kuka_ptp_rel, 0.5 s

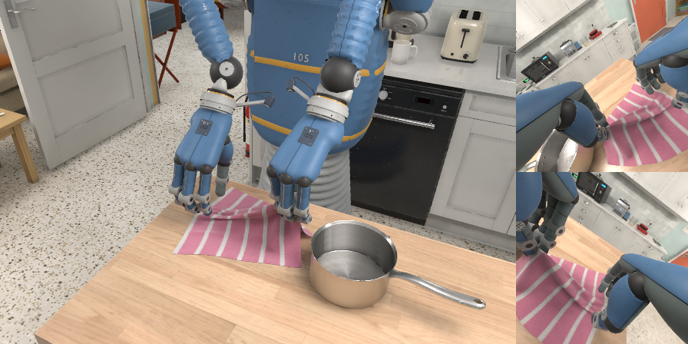R joints 126 2 35 105 -113 -38 116, 690 -18 59, 0 0 -100, 100 0 0, 55, tips 26 34 198, 37 115 200, 7 116 199, -22 117 194. L joints 141 -2 5 113 -5 9 2, 695 193 107, -1 -1 -100, -99 13 1, 0, tips 25 -63 198, 37 -84 201, 8 -81 199, -22 -81 194. Torso joints 329. Camera 1427 462 737, -74 -36 -57, -43 90 1

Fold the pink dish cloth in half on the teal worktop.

R: PTP_REL {A1 -1.60, A2 -0.77, A3 -0.20, A4 -0.92, A5 0.37, A6 -0.75, A7 1.71}
R: GRIP(42.2)
R: SET_thumb({thumb_x 0.3, thumb_y 7.4, thumb_z 0.0})
R: SET_index({index_x 0.0, index_y -4.6, index_z -0.5})
R: SET_middle({middle_x 0.1, middle_y -4.8, middle_z 0.0})
R: SET_ring({ring_x 0.1, ring_y -8.5, ring_z 0.0})
